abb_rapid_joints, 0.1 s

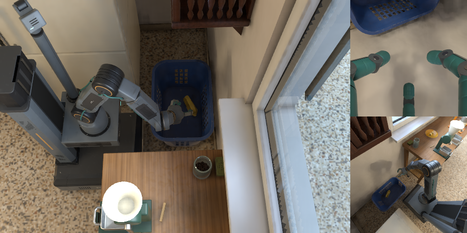R joints 20 22 126 57 50 -141, 518 8 658, 39 54 -74, 49 56 67, 59, tips 0 -38 146, 33 18 147, -32 19 147. Torso joints 177. Camera 480 -730 2212, 0 41 -91, 100 -3 -1
MoveAbsJ [19.6,22.2,125.7,56.7,50.1,-141.2], vmax, fine, tool0;
g_MoveTo 59.2;
Set_thumb [0.0,-37.8,146.4];
Set_index [32.7,18.5,146.8];
Set_middle [-32.3,19.0,146.6];
Set_torso [176.7];

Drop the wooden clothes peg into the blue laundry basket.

MoveAbsJ [23.0,11.8,125.1,47.1,47.7,-135.8], vmax, fine, tool0;
Set_thumb [0.0,-37.3,146.6];
Set_index [33.0,18.7,146.8];
Set_middle [-32.5,19.3,146.7];
